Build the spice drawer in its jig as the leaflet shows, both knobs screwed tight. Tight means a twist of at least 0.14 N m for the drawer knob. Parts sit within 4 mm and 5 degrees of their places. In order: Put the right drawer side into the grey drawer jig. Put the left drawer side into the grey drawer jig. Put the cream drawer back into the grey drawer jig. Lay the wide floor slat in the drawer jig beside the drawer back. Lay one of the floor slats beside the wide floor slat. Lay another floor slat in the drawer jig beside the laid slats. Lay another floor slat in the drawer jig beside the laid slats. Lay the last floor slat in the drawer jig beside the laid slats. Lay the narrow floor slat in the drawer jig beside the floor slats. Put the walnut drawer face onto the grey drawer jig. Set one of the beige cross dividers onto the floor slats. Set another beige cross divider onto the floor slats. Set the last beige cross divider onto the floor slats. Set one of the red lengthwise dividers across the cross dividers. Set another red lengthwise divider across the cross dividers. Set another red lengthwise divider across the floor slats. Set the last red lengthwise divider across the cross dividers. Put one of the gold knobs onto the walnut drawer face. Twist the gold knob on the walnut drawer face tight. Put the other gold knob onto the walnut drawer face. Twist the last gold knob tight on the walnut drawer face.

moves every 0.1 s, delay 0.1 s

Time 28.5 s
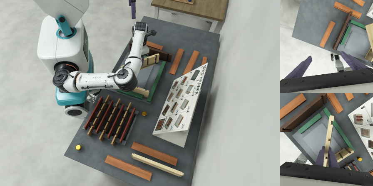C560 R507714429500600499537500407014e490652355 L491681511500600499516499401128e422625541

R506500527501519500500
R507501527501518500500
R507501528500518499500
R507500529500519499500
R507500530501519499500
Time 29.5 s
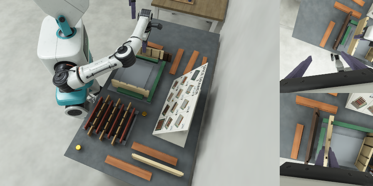C560 R513720460500600500469500405014e488653389 L491681511500600499516499401128e422625541

R502531506
R501528502500501499500
R500523499
R499516499
R499510499
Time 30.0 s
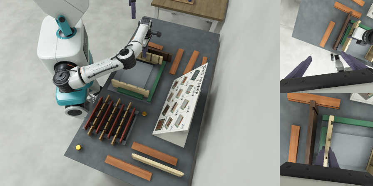C560 R513735462501600500463500407014e488662392 L491681511500600499516499401128e422625541

R501505499
hold
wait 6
R501502499
R500502499
R499502499
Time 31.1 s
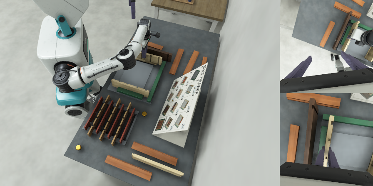C560 R513736462502600500464500407014e488662392 L491681511500600499516499401128e422625541

R498500500
hold
hold
hold
hold
hold
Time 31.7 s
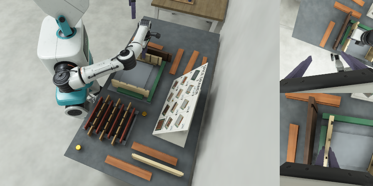C560 R513737462501600500464500407014e489663392 L491681511500600499516499401128e422625541

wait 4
R500500500
R501501500500500501500
R501502500500499501500
R501503500500499501500
hold
R500502500
R500502500
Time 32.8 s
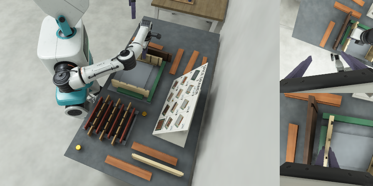C560 R513738462499600500464500407014e488664392 L491681511500600499516499401128e422625541

R500502500
R501502500
R501502500
R500502500
R499502500
